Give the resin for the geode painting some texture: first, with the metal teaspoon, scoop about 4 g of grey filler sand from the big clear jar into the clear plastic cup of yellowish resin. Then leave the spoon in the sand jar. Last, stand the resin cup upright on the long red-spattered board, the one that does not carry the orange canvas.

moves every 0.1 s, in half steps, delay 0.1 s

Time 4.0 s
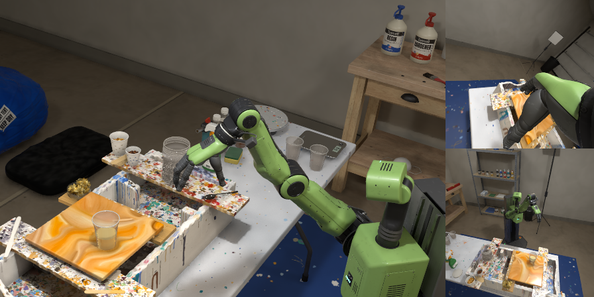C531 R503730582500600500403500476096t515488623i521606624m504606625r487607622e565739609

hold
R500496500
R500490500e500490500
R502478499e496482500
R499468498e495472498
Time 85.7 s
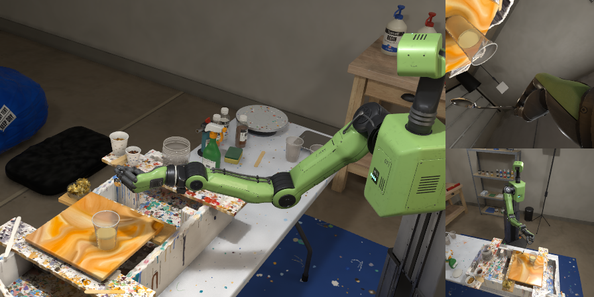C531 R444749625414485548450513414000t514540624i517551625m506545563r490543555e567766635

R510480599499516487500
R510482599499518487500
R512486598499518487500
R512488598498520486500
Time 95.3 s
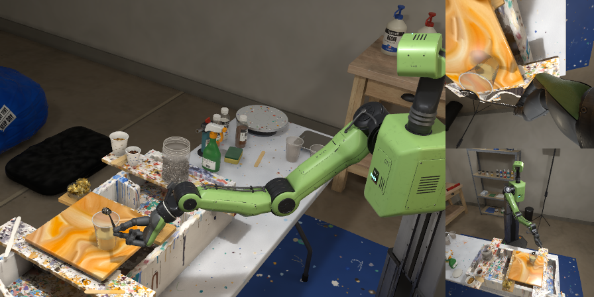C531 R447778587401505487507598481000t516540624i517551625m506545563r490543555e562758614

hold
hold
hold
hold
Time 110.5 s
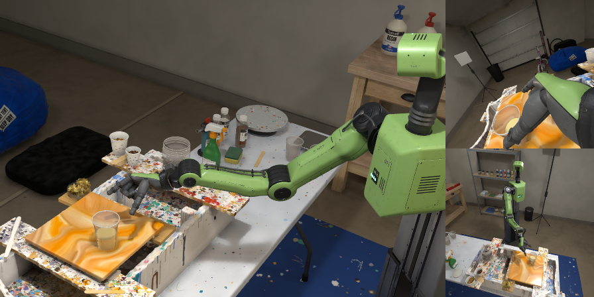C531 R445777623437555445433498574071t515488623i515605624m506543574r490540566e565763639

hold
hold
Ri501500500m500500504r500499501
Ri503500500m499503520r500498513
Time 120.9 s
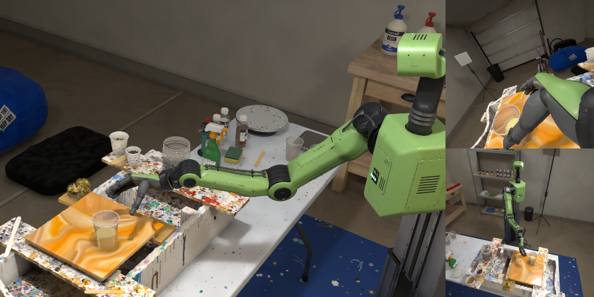C531 R445778623437555445433498574096t515488623i521606624m504606625r487607622e565763639

hold
hold
hold
hold
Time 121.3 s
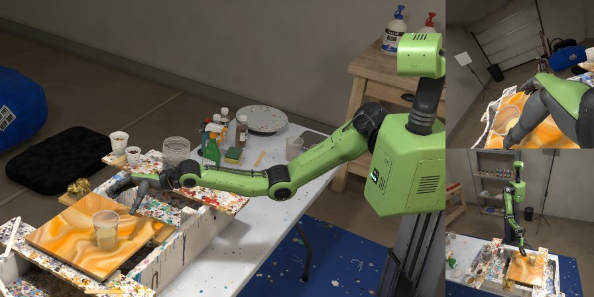C531 R445778623437555445433498574096t515488623i521606624m504606625r487607622e565763639

hold
hold
hold
hold
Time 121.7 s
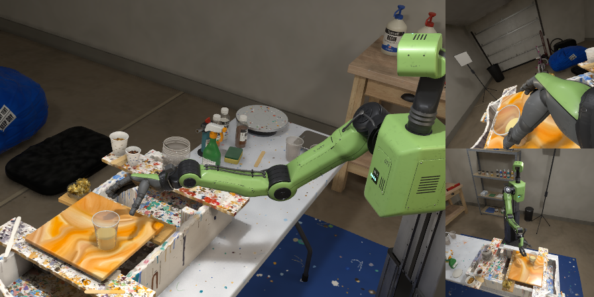C531 R445778623437555445433498574096t515488623i521606624m504606625r487607622e565763639

hold
hold
hold
hold
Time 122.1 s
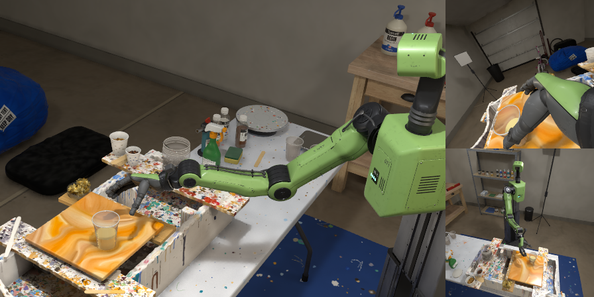C531 R445778623437555445433498574096t515488623i521606624m504606625r487607622e565763639

hold
hold
hold
hold
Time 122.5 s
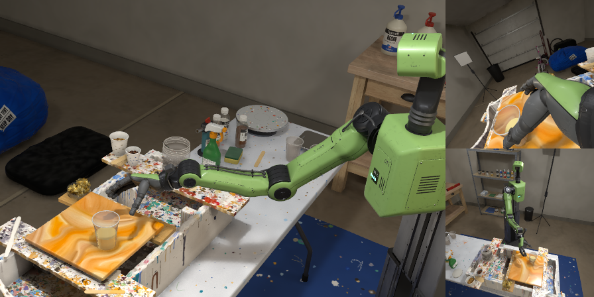C531 R445778623437555445433498574096t515488623i521606624m504606625r487607622e565763639

hold
hold
hold
hold
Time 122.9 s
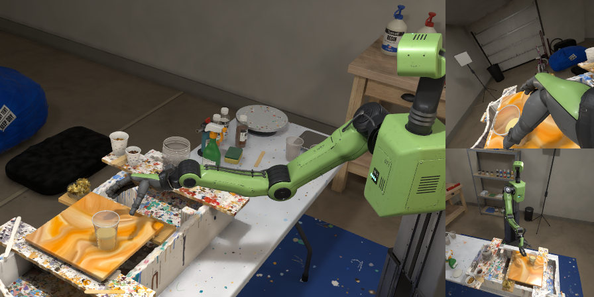C531 R445778623437555445433498574096t515488623i521606624m504606625r487607622e565763639

hold
hold
hold
hold
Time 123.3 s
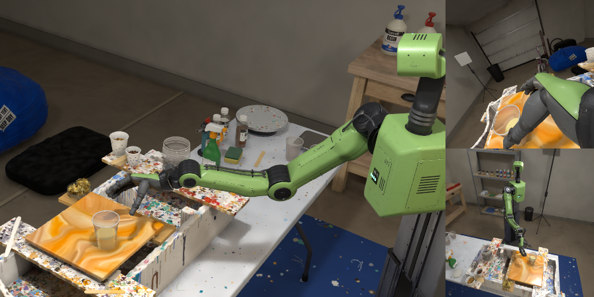C531 R445778623437555445433498574096t515488623i521606624m504606625r487607622e565763639

hold
hold
hold
hold
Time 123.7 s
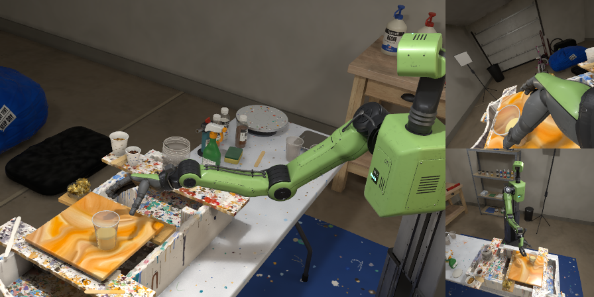C531 R445778623437555445433498574096t515488623i521606624m504606625r487607622e565763639

hold
hold
hold
hold
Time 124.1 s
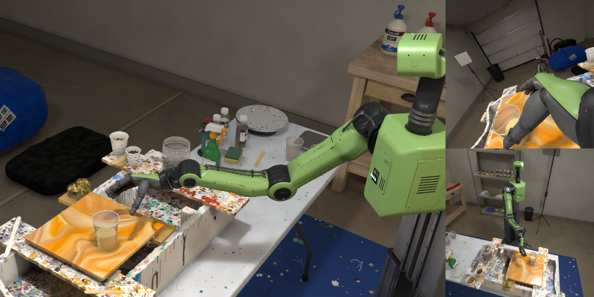C531 R445778623437555445433498574096t515488623i521606624m504606625r487607622e565763639

hold
hold
hold
hold
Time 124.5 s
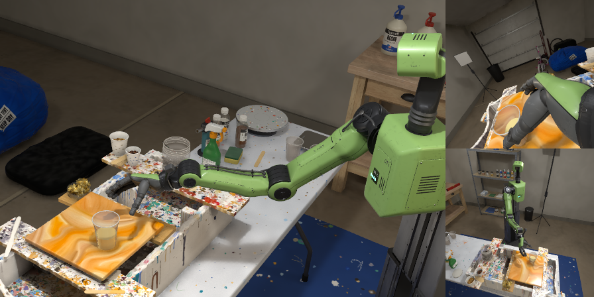C531 R445778623437555445433498574096t515488623i521606624m504606625r487607622e565763639

hold
hold
hold
hold
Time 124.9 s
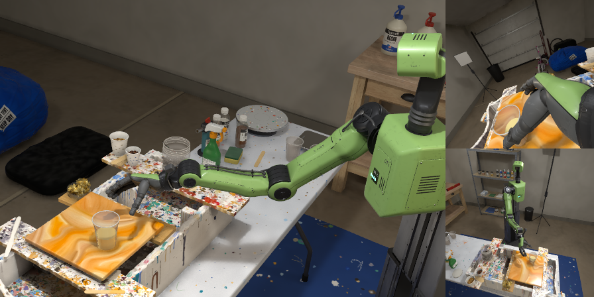C531 R445778623437555445433498574096t515488623i521606624m504606625r487607622e565763639

hold
hold
hold
hold
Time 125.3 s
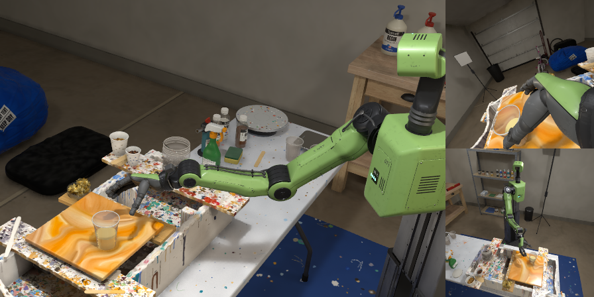C531 R445778623437555445433498574096t515488623i521606624m504606625r487607622e565763639

hold
hold
hold
hold
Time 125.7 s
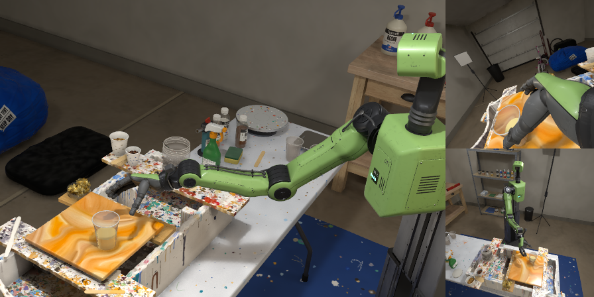C531 R445778623437555445433498574096t515488623i521606624m504606625r487607622e565763639

hold
R495506494
R488516488500498500500
R478528481498498501500
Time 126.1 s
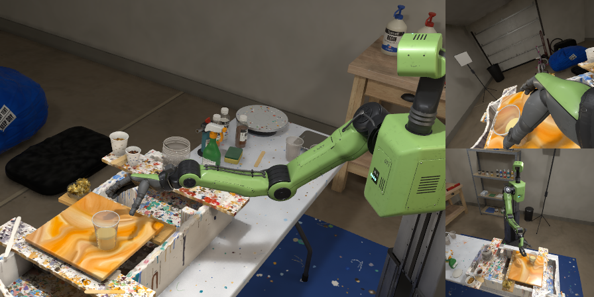C531 R444779622438555445433498574096t515488623i521606624m504606625r487607622e564762638

R471536476497496499500
R470538474e469474475
R473536475499496498500
R476532480
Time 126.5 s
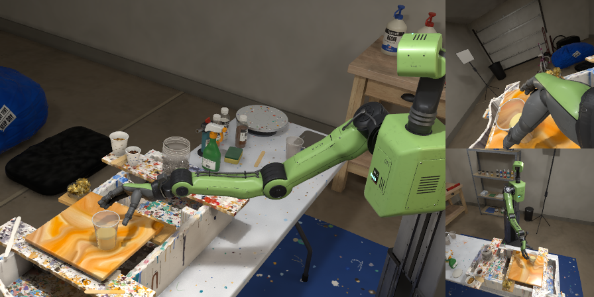C531 R439785617439555443431499572096t515488623i521606624m504606625r487607622e559758634

R480524485498498501500
R486518489
R494512492
R497506497
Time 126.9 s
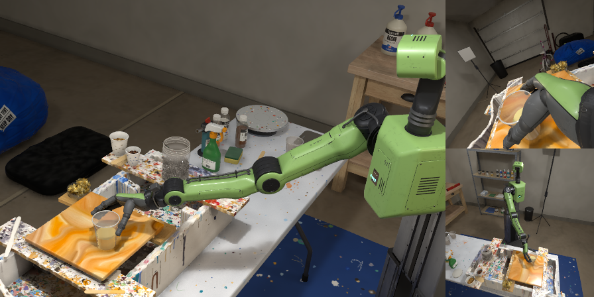C531 R435791613440554441430500571096t515488623i521606624m504606625r487607622e553750630

hold
hold
R500498500500500500500
Rt500504501i500497501m500498500r500498500
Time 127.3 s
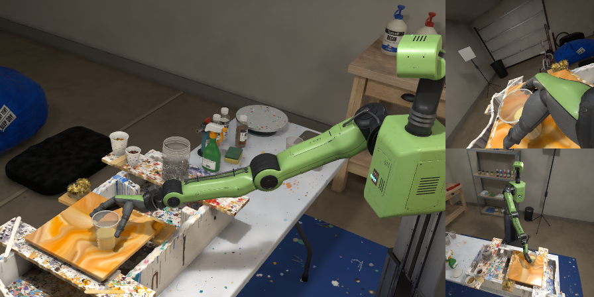C531 R434792613440554441430500571096t515488623i521606624m504606625r487607622e551748629

Rt500510501i500490501m500495500r500495500
Rt500509501i500491501m500495500
Rt500507500i500494500m500495500r500496500
Rt500506500i500494500m500495500r500496500
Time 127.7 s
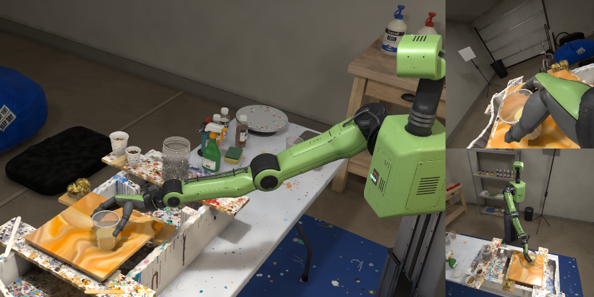C531 R434792613440554441430500571088t515497624i521597625m504602625r487603622e551748629

Rt500506500i500494500m500495500r500496500
Rt500507500i500494500m500495500r500496500
Rt500507500i500494500m500495500r500496500
Rt500501500i500494500m500495500r500496500
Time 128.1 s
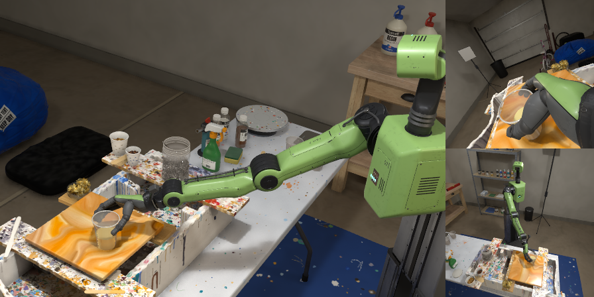C531 R434792613440554441430500571073t515504624i521589625m504595625r488597622e551748629

Ri500499500m500495500r500496500
Rm500495500r500496500
Rm500495500r500496500
Rm500495500r500496500
